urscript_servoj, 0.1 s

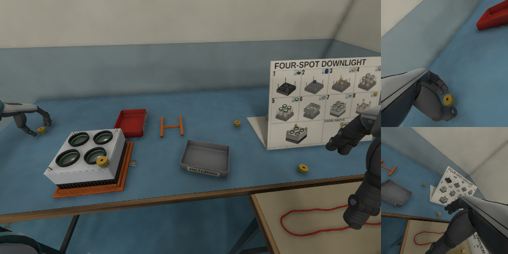R joints 119 28 -62 133 86 -115 99, 399 -93 250, 0 0 -100, 100 0 0, 96, tips 15 -12 123, 21 106 124, 4 106 125. L joints 86 102 -93 56 132 -46 -46, 337 778 27, 0 0 -100, -96 -28 0, 44, tips 16 -18 125, 21 -77 125, 4 -77 125. Torso joints 179. Base. Camera 201 39 438, 67 35 -66, 46 -89 0
servoj([2.0802, 0.4946, -1.0829, 2.3219, 1.5074, -2.0138, 1.7286]) # right
rq_move(0) # right
set_thumb([0.015, -0.012, 0.123]) # right
set_index([0.021, 0.106, 0.124]) # right
set_middle([0.004, 0.106, 0.125]) # right
servoj([1.5053, 1.7883, -1.6227, 0.9734, 2.3084, -0.8025, -0.8087]) # left
rq_move(138) # left
set_thumb([0.016, -0.018, 0.125]) # left
set_index([0.021, -0.077, 0.125]) # left
set_middle([0.004, -0.077, 0.125]) # left
set_torso([0.179])
set_base([0.000, 0.000, 0.0000])

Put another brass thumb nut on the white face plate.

servoj([1.5097, 1.7792, -1.6440, 0.9634, 2.3278, -0.7925, -0.8238]) # left
rq_move(194) # left
set_thumb([0.016, -0.031, 0.125]) # left
set_index([0.021, -0.066, 0.125]) # left
set_middle([0.004, -0.065, 0.125]) # left
set_base([0.000, 0.000, -0.0005])
